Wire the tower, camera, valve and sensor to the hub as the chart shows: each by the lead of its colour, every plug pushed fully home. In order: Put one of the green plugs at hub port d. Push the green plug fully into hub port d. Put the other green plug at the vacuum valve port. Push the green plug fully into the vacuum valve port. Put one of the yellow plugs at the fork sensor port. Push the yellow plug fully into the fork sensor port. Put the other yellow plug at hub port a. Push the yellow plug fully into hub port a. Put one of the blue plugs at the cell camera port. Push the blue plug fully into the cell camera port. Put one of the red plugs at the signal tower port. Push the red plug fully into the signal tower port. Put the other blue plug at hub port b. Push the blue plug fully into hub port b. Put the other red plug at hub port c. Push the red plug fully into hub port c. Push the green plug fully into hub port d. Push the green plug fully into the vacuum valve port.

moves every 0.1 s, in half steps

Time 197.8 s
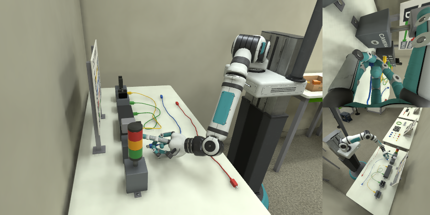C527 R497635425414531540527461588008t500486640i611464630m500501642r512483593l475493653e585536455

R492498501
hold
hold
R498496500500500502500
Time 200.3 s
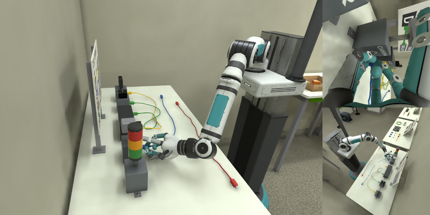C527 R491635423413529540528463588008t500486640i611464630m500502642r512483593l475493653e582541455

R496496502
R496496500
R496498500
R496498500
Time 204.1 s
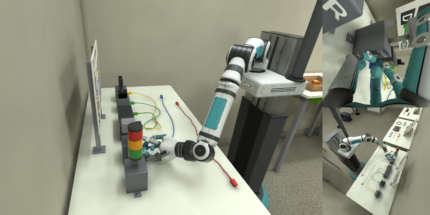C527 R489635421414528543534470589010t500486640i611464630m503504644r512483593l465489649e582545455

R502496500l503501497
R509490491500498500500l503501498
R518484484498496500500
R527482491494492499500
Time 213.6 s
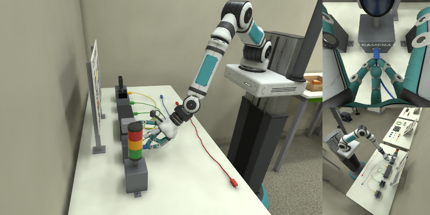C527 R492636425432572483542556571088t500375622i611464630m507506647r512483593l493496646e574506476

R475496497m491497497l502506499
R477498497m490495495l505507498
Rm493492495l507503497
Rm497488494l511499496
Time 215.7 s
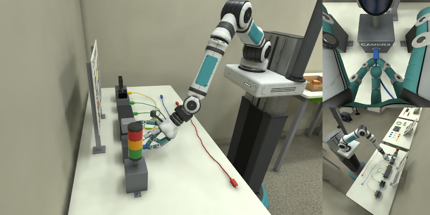C527 R492637425432571483541557571087t500375622i611464630m507505646r512483593l493494646e575506475

R504500504m491499497l505509497
Rm488499495l506512495
Rm487497494l508512494
Rm487495492l509512492
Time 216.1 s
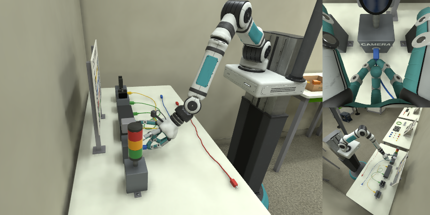C527 R492636425431571483541557571087t500375622i611464630m504507647r512483593l492498647e575506475

hold
Rm504505501l494498501
hold
Rm504504501l495497501
Rm504504500l495497500
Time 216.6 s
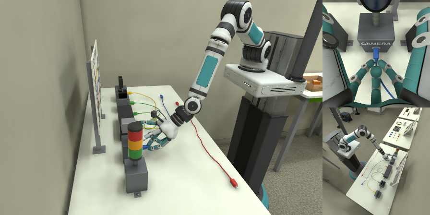C527 R493637426432571483541557571090t500375622i611464630m507512647r512483593l487497648e575506475

R502498502m504504500l495497500
Rm504504500l494498500
Rm504505500l494498500
Rm504505500l494498500
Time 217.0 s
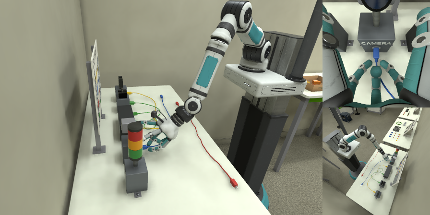C527 R493637425432571483541557571094t500375622i611464630m511516647r512483593l482494647e575506475

hold
Rl497499499
hold
hold
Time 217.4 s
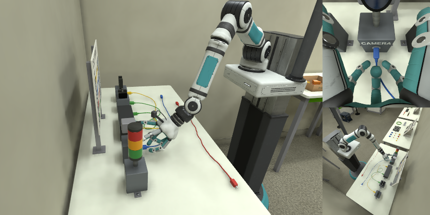C527 R493637426432571483541557571097t500375622i611464630m514519647r512483593l477493646e575506475

R513478507l499500500
R527458509500496500500
R541452509504492498500
R551460508509486493500
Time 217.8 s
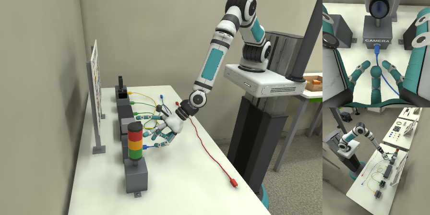C527 R499629427433572481539555574097t500375622i611464630m514519647r512483593l477493646e579499477

R555470504511480489500
R554478498513476486500
R554484494512472484500
R551488490510470485500
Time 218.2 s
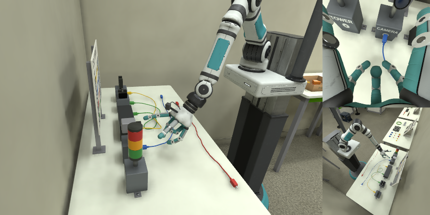C527 R511625425445580476528545585097t500375622i611464630m514519647r512483593l477493646e584491481

R547492489509470487500
R545496487509470487500
R542496483505468489500
R540496479503466490500
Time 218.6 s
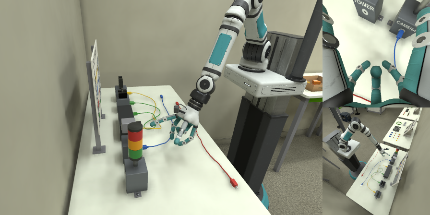C527 R521625421458585469511538592097t500375622i611464630m514519647r512483593l477493646e587488483

R542498477501466490500
R541498475499468492500
R541498473497468492500
R539498473495466494500
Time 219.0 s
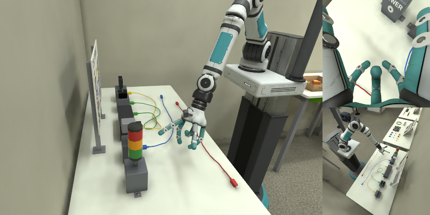C527 R530625415472587460491538592097t500375622i611464630m514519647r512483593l477493646e588487483

R539498473493466495500
R539498475492466497500
R541500475490466497500
R544500477490466499500
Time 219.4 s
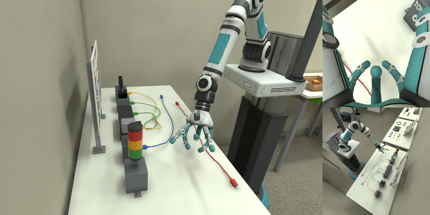C527 R539625408485585450469544584097t500375622i611464630m514519647r512483593l477493646e587487483

R546500479488468499500
R546500481488468499500
R548504480486468502500
R548508480484468504500
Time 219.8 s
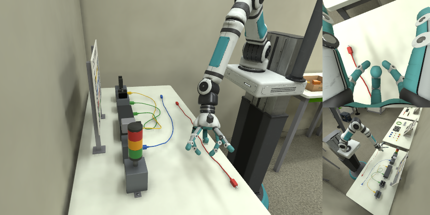C527 R549626403497580440450551570097t500375622i611464630m514519647r512483593l477493646e587489482

R550514480484470504500
R552518480484470502500
R556522481486472504500
R556526481486474504500
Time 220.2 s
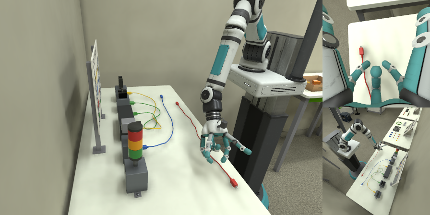C527 R560630398509573433435555552097t500375622i611464630m514519647r512483593l477493646e586493478

R556528481488478503500
R551526484492482501500
R547522489498486498500
R541520491500490498500
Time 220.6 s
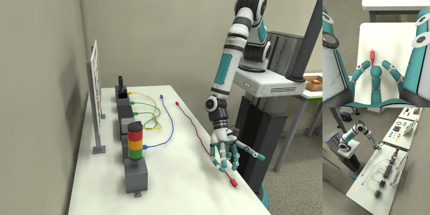C527 R571636394517571431429557541097t500375622i611464630m514519647r512483593l477493646e586498472

R526510495
hold
hold
hold
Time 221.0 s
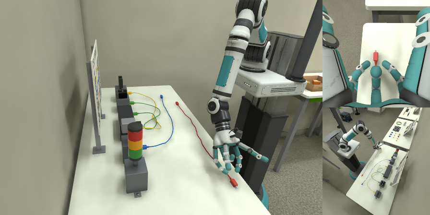C527 R573637394518571431429557540097t500375622i611464630m514519647r512483593l477493646e587499471

R502508498
R505518491
R507524487
R506524485
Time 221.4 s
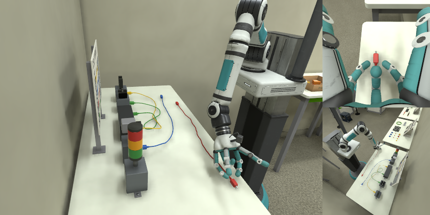C527 R574641391518571432429557540097t500375622i611464630m514519647r512483593l477493646e586503468

R507522487
R505518489
R504510496
hold
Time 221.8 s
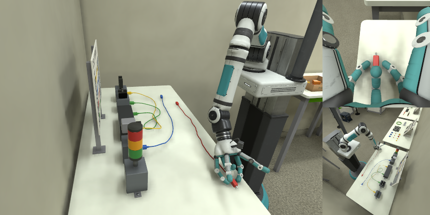C527 R575645389518571431429557540097t500375622i611464630m514519647r512483593l477493646e586507466

hold
Rt500501501m497495500l506502500
Rt500499500
Rm496495500
Rm497496500l504501500
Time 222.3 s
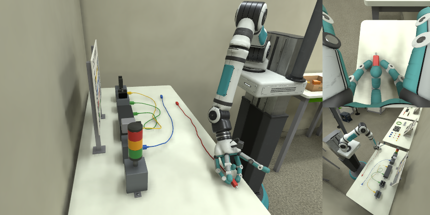C527 R574645389518571431429557540094t500374622i611464630m511515647r512483593l482494646e586507466

Rt500501501l503501500
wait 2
Rt500499499
Rt500499499
hold
Rt500501500
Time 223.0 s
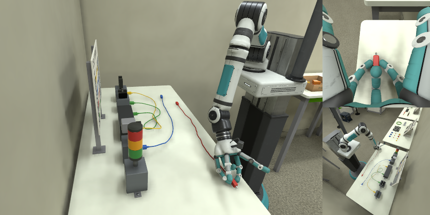C527 R574645389518571431429557540092t500374622i611464630m510513647r512483593l484495647e586507466

Rt500501501
Rm497495500l506502500
Rt500496496m493490493l512504493
Rm492490493l512504493
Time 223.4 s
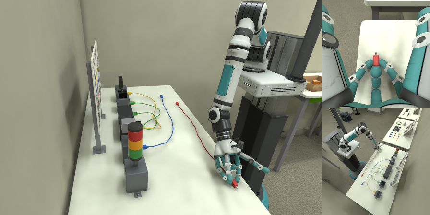C527 R574645389518571431429557540091t500375623i611464630m509511648r512483593l486495647e586507466

Rt500499499m492491493l511504493
Rm491493495l509506495
hold
Rt500501501
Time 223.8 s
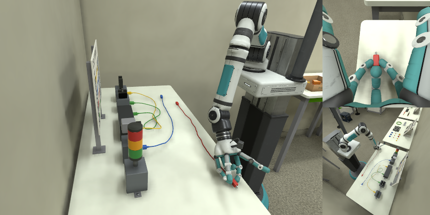C527 R574645389518571431429557540091t500374622i611464630m510510647r512483593l487494646e586507466

hold
hold
hold
R496480500498500502500
R490464499498502502500
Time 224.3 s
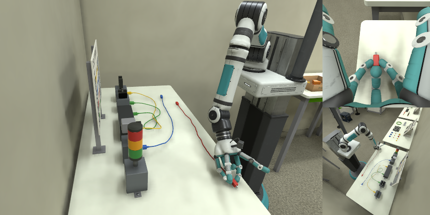C527 R574644389518570431429557540090t500375623i611464630m509510647r512483593l487495646e586506466

R481458496500508502500
R473464495506514499500
R463472490510522499500
R452480489512526499500
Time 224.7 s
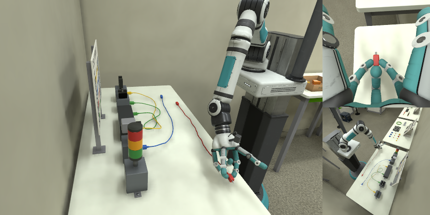C527 R568636387511573432433556549090t500375623i611464630m509510647r512483593l487495646e588500469

R450484490512530499500
R446486488512530499500
R448490488512530499500
R446490488510532499500
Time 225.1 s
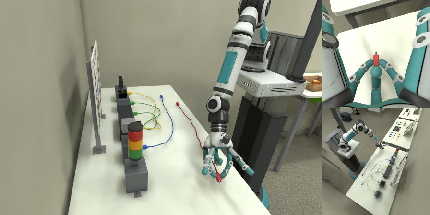C527 R556634385498579438447551567090t500375623i611464630m509510647r512483593l487495646e589499469

R447490490506532501500
R448492490506532501500
R450492490506534501500
R452492489504534502500
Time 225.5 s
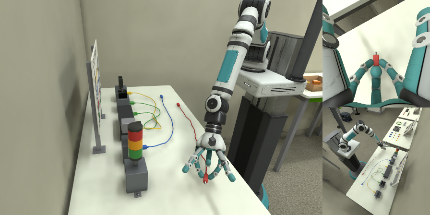C527 R544633382484582445465548581090t500375623i611464630m510510647r512483593l487495646e589500468

R455492491502532504500
R457494493502532504500
R461494492500532504500
R465496494500532504500
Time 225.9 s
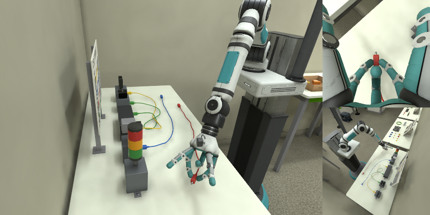C527 R534633380470582452485546588090t500375623i611464630m510510647r512483593l487495646e589503466

R467496496500534504500
R468496500498534504500
R468498504497532506500
R471498509497532506500
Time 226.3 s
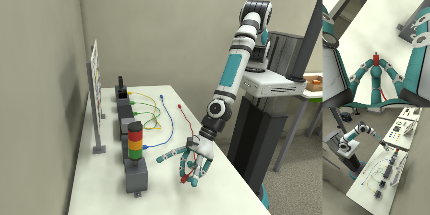C527 R526633380457581460506546588090t500375623i611464630m510510647r512483593l487495646e589506464

R471500513497532506500
R472502517497532506500
R470504520497532506500
R470504520495530507500
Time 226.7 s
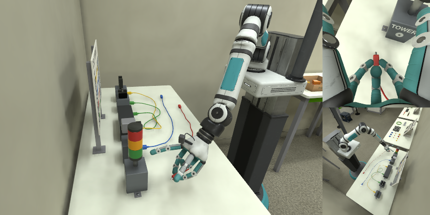C527 R519633383445578470525549584090t500375623i611464630m510510647r512483593l487495646e589509462

R470504520495530509500
R468502520493530509500
R466502518493526509500
R464502518495522509500
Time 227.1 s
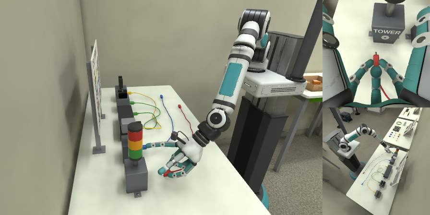C527 R512635387435573479538555574090t500375623i611464630m510510647r512483593l487495646e588514460

R464502520497516506500
R468502518498510502500
R479500512
hold
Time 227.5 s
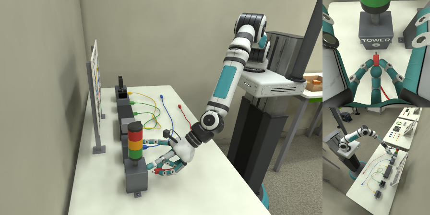C527 R505635390432572484543557570090t500375623i611464630m510510647r512483593l487495646e586517460

hold
hold
hold
R498498502
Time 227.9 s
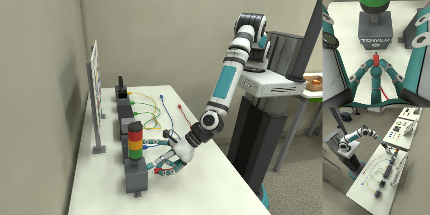C527 R505635390432572484543557570090t500375623i611464630m510510647r512483593l487495646e585517460

R494498501498502500500
R490498499
R490498499500502500500
R490498497
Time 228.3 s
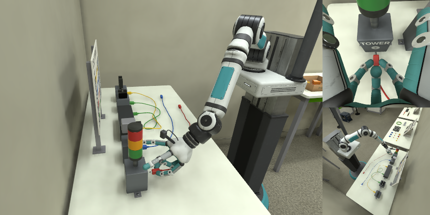C527 R502636389432572485544557569090t500375623i611464630m510510647r512483593l487495646e585518460

R490498497
R490498499500502500500
R492498501
R494498501
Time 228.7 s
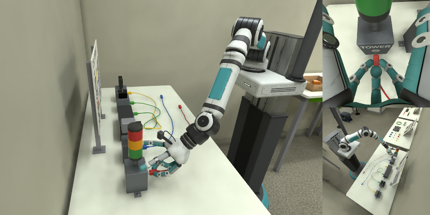C527 R500636389432572485545557569090t500375623i611464630m510510647r512483593l487495646e584520460

R494496501
R496496502
R496496502
R496496500
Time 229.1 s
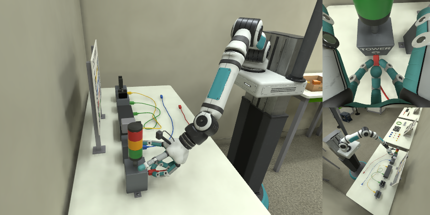C527 R499636388432572485545557569090t500375623i611464630m509511647r512483593l487495646e583521460

R494498501
R494496501
R494496501
R494494501
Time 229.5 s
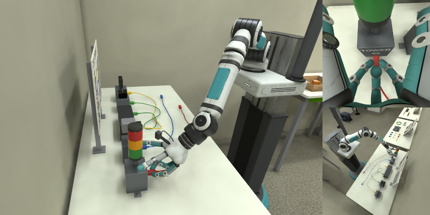C527 R498636388432572485545556569090t500375623i611464630m509511647r512483593l487496646e583521460

R492496501
R492496501
R492496501
R492496501
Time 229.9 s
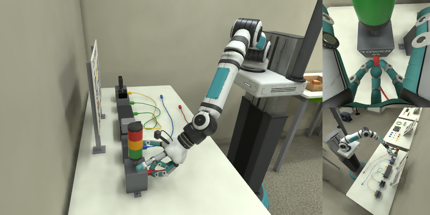C527 R498635388432572485545556569091t500375623i611464630m508512648r512483593l486497646e583521460

hold
hold
Rt500499499m503505500l494498500
hold
Rm504505500
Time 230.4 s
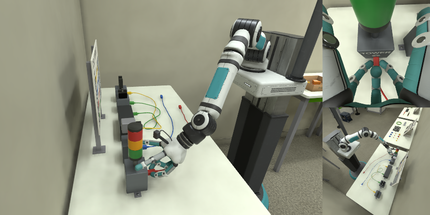C527 R497635388432572485545557569093t500374622i611464630m510515647r512483593l483496646e582522460

Rt500500501m504504500l494498500
Rm504504500l494497500
Rt500501501l496497500
Rt500501501
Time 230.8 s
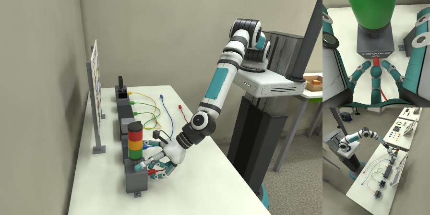C527 R497635388432572485545557569097t500375623i611464630m514520647r512483593l477494646e582522460

Rt500500501m501500499
hold
hold
R509500505500498500500t500501500
R515502506t500501500
